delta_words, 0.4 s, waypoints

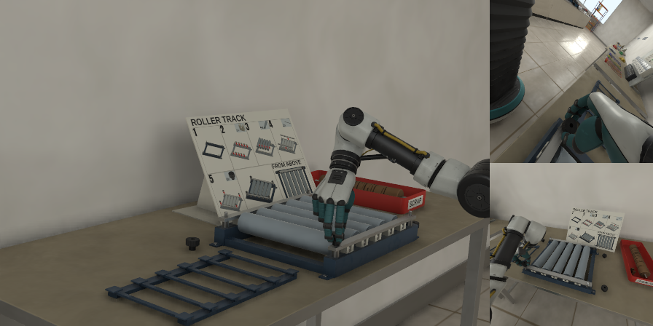R 219 443 1512, 0 100 0, -42 0 -91, 23, tips 15 28 124, 24 64 125, 6 66 125, -10 41 58, -21 40 53. Base. Camera 532, 1 19 98, 100 -5 0

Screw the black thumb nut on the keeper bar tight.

R right 0 cw 21 close 15t504534486i497481494m499483493r499501498l500501499 B500500500
